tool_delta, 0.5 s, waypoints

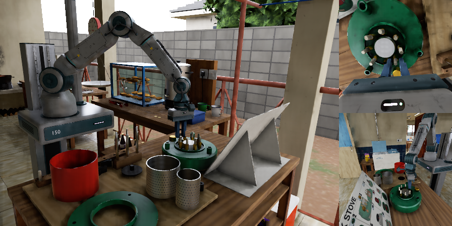R 57 368 1012, 0 100 0, -86 0 -51, 21. Camera 1279, 1 26 97, 100 -2 0

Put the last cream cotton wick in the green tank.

R499532449500500500500
